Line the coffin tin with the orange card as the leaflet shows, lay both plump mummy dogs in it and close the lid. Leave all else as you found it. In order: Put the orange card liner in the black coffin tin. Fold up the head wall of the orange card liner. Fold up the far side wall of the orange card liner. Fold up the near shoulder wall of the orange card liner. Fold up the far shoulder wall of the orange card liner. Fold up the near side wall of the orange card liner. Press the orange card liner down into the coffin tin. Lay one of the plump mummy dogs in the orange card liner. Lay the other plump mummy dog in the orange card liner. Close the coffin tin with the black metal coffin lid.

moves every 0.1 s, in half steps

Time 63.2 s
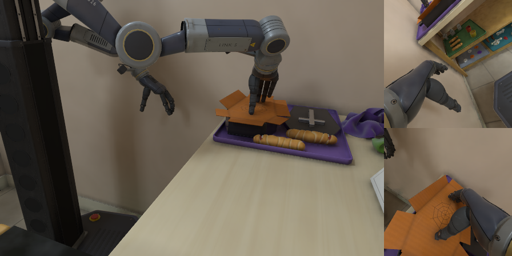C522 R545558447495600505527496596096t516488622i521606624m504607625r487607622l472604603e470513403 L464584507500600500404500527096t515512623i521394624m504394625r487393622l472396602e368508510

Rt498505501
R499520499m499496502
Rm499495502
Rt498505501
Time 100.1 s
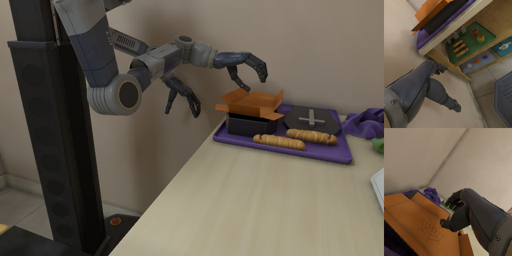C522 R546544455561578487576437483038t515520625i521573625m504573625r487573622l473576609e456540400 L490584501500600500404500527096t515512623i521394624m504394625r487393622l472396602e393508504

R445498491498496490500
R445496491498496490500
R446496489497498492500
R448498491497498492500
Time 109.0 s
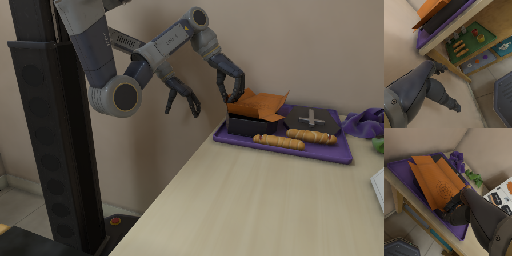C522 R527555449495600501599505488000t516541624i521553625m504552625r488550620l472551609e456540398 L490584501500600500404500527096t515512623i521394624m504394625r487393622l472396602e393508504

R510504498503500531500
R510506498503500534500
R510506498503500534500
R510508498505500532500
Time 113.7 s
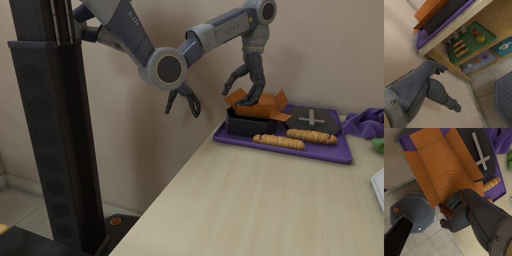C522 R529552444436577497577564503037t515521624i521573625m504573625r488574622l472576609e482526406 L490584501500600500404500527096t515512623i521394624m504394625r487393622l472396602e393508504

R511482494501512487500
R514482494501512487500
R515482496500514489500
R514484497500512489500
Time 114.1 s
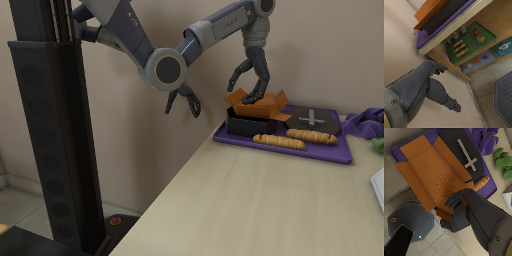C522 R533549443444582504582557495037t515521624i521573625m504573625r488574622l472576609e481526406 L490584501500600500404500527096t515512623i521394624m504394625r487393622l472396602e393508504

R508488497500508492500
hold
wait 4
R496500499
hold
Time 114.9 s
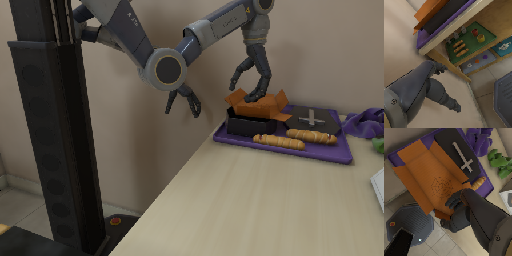C522 R534548443446584505584555493037t515521624i521573625m504573625r488574622l472576609e481526406 L490584501500600500404500527096t515512623i521394624m504394625r487393622l472396602e393508504

hold
hold
R515496493500508500500
R534496485499516499500
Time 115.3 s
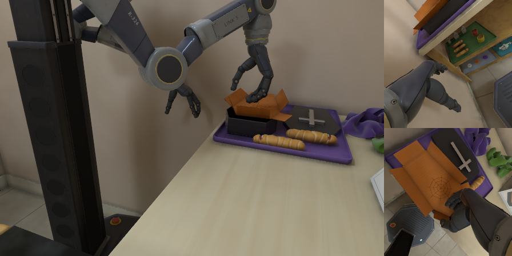C522 R536548442446584507583555490037t515521624i521573625m504573625r488574622l472576609e482526406 L490584501500600500404500527096t515512623i521394624m504394625r487393622l472396602e393508504

R541496481499520499500
R541496481500520497500
R539496483500520497500
R541496481500520497500
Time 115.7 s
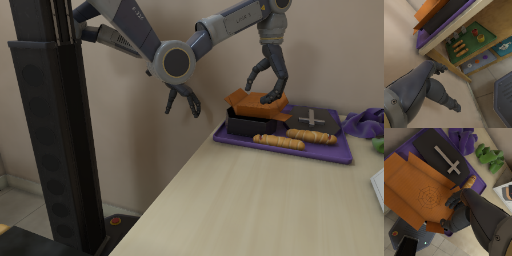C522 R546547439448584515581554477037t515521624i521573625m504573625r488574622l472576609e486522406 L490584501500600500404500527096t515512623i521394624m504394625r487393622l472396602e393508504

R541498481499520499500
R542498482499520499500
R542496482500520497500
R541496484500520497500
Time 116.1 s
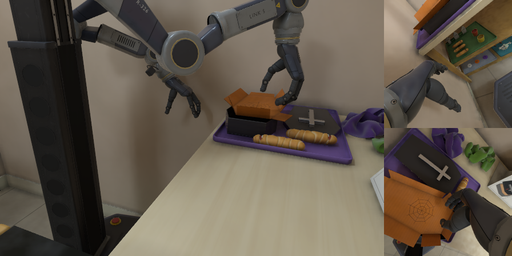C522 R556547435452585522577553464037t515521624i521573625m504573625r488574622l472576609e491517406 L490584501500600500404500527096t515512623i521394624m504394625r487393622l472396602e393507504

R538496484499520499500
R535496484499520499500
R525502486500516500500
R515510487499510501500
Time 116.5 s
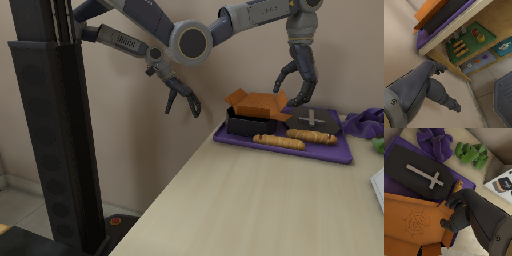C522 R563547432455585527572553454037t515521624i521573625m504573625r488574622l472576609e495512406 L490584501500600500404500527096t515512623i521394624m504394625r487393622l472396602e393507504

R508514486499510501500
R507514487499510501500
R508514489499508504500
R508512489499508504500
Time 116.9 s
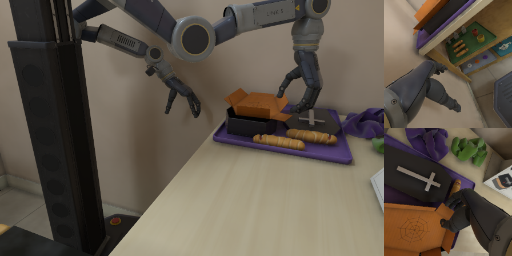C522 R565551430454584529567554449037t515521624i521573625m504573625r488574622l472576609e497510406 L490584501500600500404500527096t515512623i521394624m504394625r487393622l472396602e393507504

R508512489497510503500
R507514487499510501500
R503514491
R497514497
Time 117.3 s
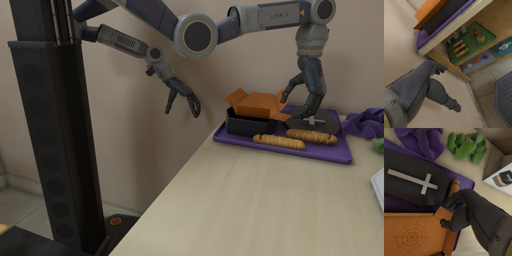C522 R567554428455584531563555445037t515521624i521573625m504573625r488574622l472576609e498508405 L490584501500600500404500527096t515512623i521394624m504394625r487393622l472396602e393507504

R496514501500500500500
R496514501
R496514501
R496512501
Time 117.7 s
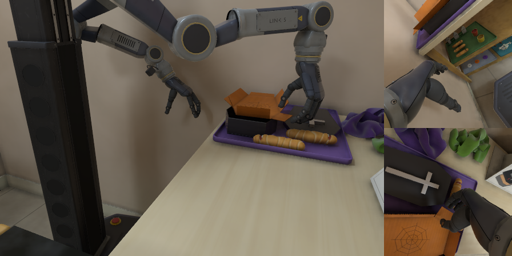C522 R566557429454583531563555445037t515521624i521573625m504573625r488574622l472576609e497509405 L490584501500600500404500527096t515512623i521394624m504394625r487393622l472396602e393507504

R494508503
R492504503
R490502504
R490504504
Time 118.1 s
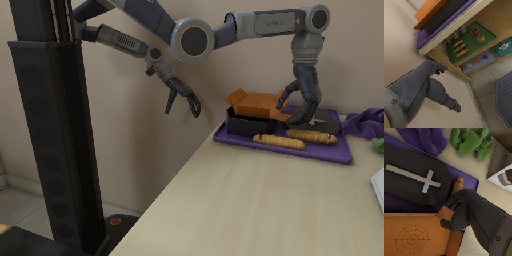C522 R565558430455584531563555445037t515521624i521573625m504573625r488574622l472576609e496511405 L490584501500600500404500527096t515512623i521394624m504394625r487393622l472396602e393507504

R492504503
R492504503
R492504506
R492504506
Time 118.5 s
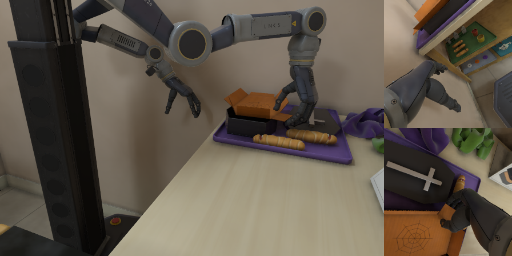C522 R564560431455584531563555445037t515521624i521573625m504573625r488574622l472576609e495512406 L490584501500600500404500527096t515512623i521394624m504394625r487393622l472396602e393507504

R494502503
hold
hold
R494498500498500490500t500505500i500495500m500495500r500495500l500495500
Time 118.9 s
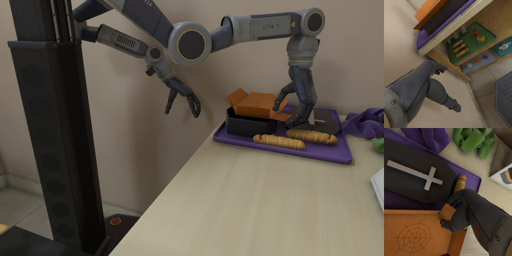C522 R563560431455584531564554445037t515521624i521573625m504573625r488574622l472576609e495513406 L490584501500600500404500527096t515512623i521394624m504394625r487393622l472396602e393507504

R492496503495500479500
R489494503491500475500m500495500r500494500l500495500
R490492502486500475500t500504500i500496500m500495500r500495500l500495500
R493492499481500476500t500499500i499500500m500499500
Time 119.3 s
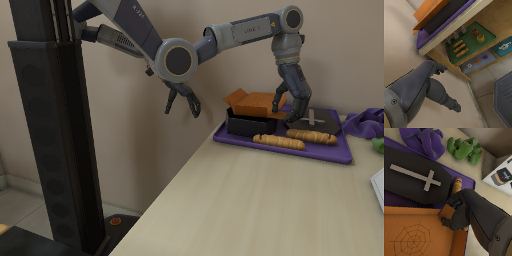C522 R562559431472593523572536441025t515526624i521567625m504567626r488567622l472569609e488521405 L490584501500600500404500527096t515512623i521394624m504394625r487393622l472396602e393507504

R496490499478500476500t500505499i500497499m500498499
R494492500480500475500t501513496i500493498m500496498
R493494502480500475500t502521494i500489497m500494498r500497499
R493494502480500475500r500496499l501496500
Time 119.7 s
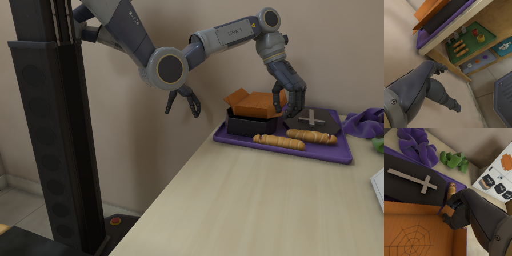C522 R562558431490599508577513437007t516539621i521561623m504562624r488564621l472567609e482526405 L490584501500600500404500527096t515512623i521394624m504394625r487393622l472396602e393508504

R492492503480500475500t501511497i500493498m500497499l501495500
R492494503480500475500t500503500i500495499m500498500
R493496504481500476500t499498502i500499501m500499501l500499500
R494498503489500486500t498495502i500500501m500500501l500499500
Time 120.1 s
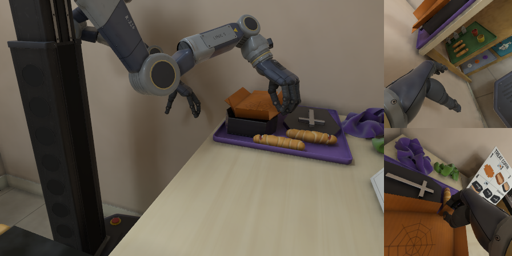C522 R562556431508600494577490437003t516541621i521559624m504560624r488562621l472564609e477529404 L490584501500600500404500527096t515512623i521394624m504394625r487393622l472396602e393508504

Rt498495502
Rt499495502m500500501
Rt500496502i500500501r500501500
Rt500497501
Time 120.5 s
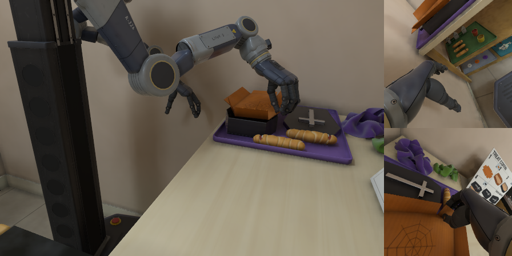C522 R561557431508599493577490437010t515535624i521560625m504560625r488562621l472563609e477530404 L490584501500600500404500527096t515512623i521394624m504394625r487393622l472396602e393508504

Rl500499500
Rm500499500
R499496499499500499500t501504499i500498499m500498500
R499494499496500496500t501512497i500494498m500496499l500499500
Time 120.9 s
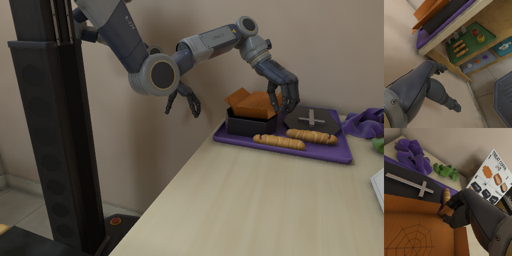C522 R562556431509599492577489437009t515535623i521559625m504559625r488563621l472563609e477530404 L490584501500600500404500527096t515512623i521394624m504394625r487393622l472396602e393508504

R497492500494500492500t502519493i499490497m500495498r500499500l500498500
R492492506493500490500t502519493i499490497m500495498r500498500
R487492507491500489500t502514494i499490497m500495498l501498499
R486496509490500487500t501510496i500490496m500495498l501498499
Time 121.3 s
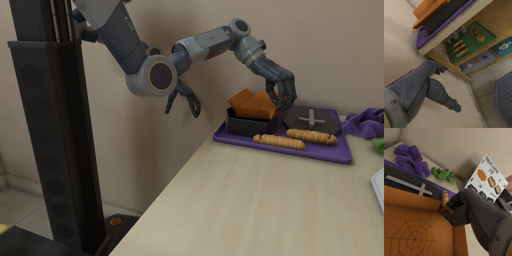C522 R560555432516598486576479438000t516545621i520556625m504556624r488561621l473560609e476531404 L490584501500600500404500527096t515512623i521394624m504394625r487393622l472396602e393508504

R486498509487500485500i500489496m500494498r500498500
R486498509486500480500l500500501
R486500509484500479500t500510496i499489496
R487500507484500479500m501495498r500498500
